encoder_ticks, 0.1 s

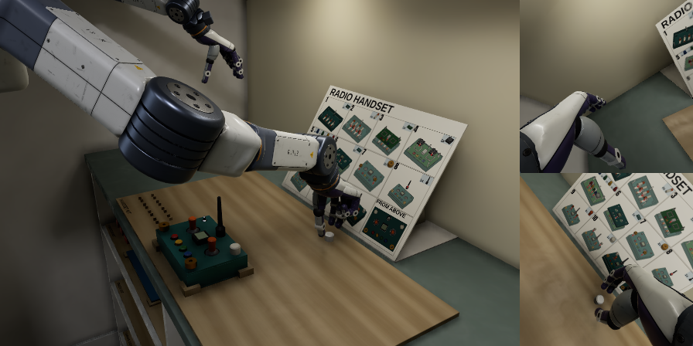R joints 38 52 -59 75 60 -34 7, 599 -363 45, -1 0 -100, 97 25 -1, 36, tips 15 21 124, 24 72 125, 6 72 125, -10 41 66, -22 39 59. L joints 94 37 -107 90 -122 56 -114, 664 167 269, 0 0 -100, -100 1 0, 96, tips 15 12 123, 21 -106 124, 4 -106 125, -13 -106 122, -28 -104 102. Torso joints 886. Base. Camera 21 -934 509, 53 75 -39, 82 -58 0
2479,2639,1376,2898,2729,1664,2124,36,15,21,124,24,72,125,6,72,125,-10,41,66,-22,39,59,3117,2470,835,3072,665,2686,754,96,15,12,123,21,-106,124,4,-106,125,-13,-106,122,-28,-104,102,886,0,0,2048

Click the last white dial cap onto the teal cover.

2479,2639,1371,2895,2725,1670,2130,36,15,21,124,24,72,125,6,72,125,-10,41,65,-22,40,59,3117,2470,835,3071,665,2685,753,96,15,12,123,21,-106,124,4,-106,125,-13,-106,122,-28,-104,102,886,0,0,2048
